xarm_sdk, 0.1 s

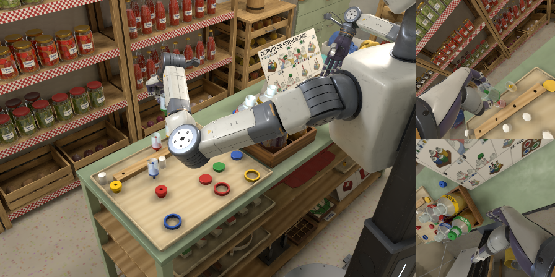R 576 -223 269, -58 75 -33, 37 -13 -92, 96, tips 15 -12 123, 21 106 124, 4 106 125, -13 107 122, -28 104 102. L 606 465 236, 0 1 -100, -97 -23 0, 27, tips 13 -24 124, 25 -68 125, 6 -64 125, -10 -43 56, -22 -42 51. Base. Camera -549 753 963, 74 -30 -61, -37 -93 0
right.set_servo_cartesian([575.8, -223.1, 269.5, -110.0, -11.4, 41.7])
right.set_gripper_position(850)
right.move_thumb(15.0, -12.0, 123.1)
right.move_index(21.1, 105.7, 124.2)
right.move_middle(4.0, 106.2, 125.3)
right.move_ring(-12.5, 106.7, 121.6)
right.move_little(-28.1, 104.4, 102.2)
left.set_servo_cartesian([605.6, 464.8, 235.7, -179.8, 0.4, -76.9])
left.set_gripper_position(238)
left.move_thumb(13.2, -23.7, 123.8)
left.move_index(24.8, -67.5, 125.2)
left.move_middle(5.8, -63.6, 124.8)
left.move_ring(-10.1, -42.9, 55.6)
left.move_little(-22.0, -42.0, 50.5)
base.move(0.0, 0.0, 0.0)

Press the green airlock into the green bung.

right.set_servo_cartesian([576.0, -223.2, 269.3, -110.0, -11.3, 41.7])
left.set_servo_cartesian([597.7, 419.5, 249.1, -180.0, -0.1, -80.9])
left.set_gripper_position(106)
left.move_thumb(18.4, -59.3, 109.9)
left.move_index(21.5, -47.1, 118.3)
left.move_middle(5.3, -47.5, 116.6)
left.move_ring(-10.6, -42.5, 56.0)
left.move_little(-21.5, -41.6, 50.9)
base.move(0.0, 0.1, 0.0)
